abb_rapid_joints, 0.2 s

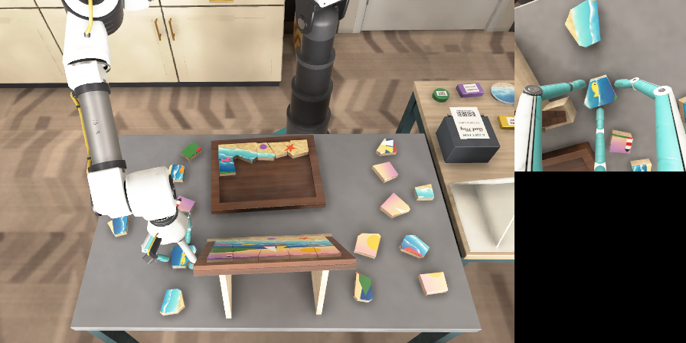R joints 87 90 -121 74 -80 57 -30, 348 -657 837, 0 0 -100, -98 -20 0, 60, tips 0 -36 199, 31 18 199, -32 18 199. Torso joints 448. Base. Camera 767 -687 1734, -48 29 -83, 53 85 -2
MoveAbsJ [86.9,89.9,-120.6,74.4,-80.1,57.2,-30.1], vmax, fine, tool0;
g_MoveTo 59.6;
Set_thumb [0.0,-36.2,199.3];
Set_index [31.3,17.9,199.4];
Set_middle [-31.5,18.0,199.2];
Set_torso [448.2];
Set_base [0.0,0.0,0.0];

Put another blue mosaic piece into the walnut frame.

g_MoveTo 51.2;
Set_thumb [0.0,-31.2,199.3];
Set_index [27.3,15.9,199.4];
Set_middle [-27.5,16.0,199.2];
Set_base [-0.1,0.0,0.0];
